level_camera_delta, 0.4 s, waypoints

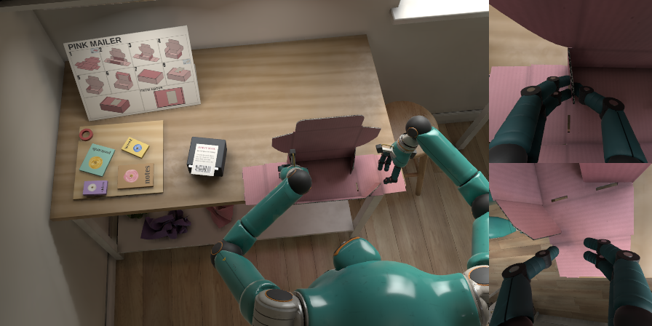R 433 1436 648, -21 96 -21, 3 22 98, 37, tips 0 -26 144, 12 28 146, -12 28 146. L 118 1433 667, -3 83 55, 100 0 5, 0, tips 0 9 144, 12 -6 146, -12 -3 146. Base. Camera 2286, -2 90 44, 100 3 0

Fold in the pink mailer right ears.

R485500475525489504507t500495501i500502500m500502501 L500510499498500500500t500472482i500522488m500526483 B500500500
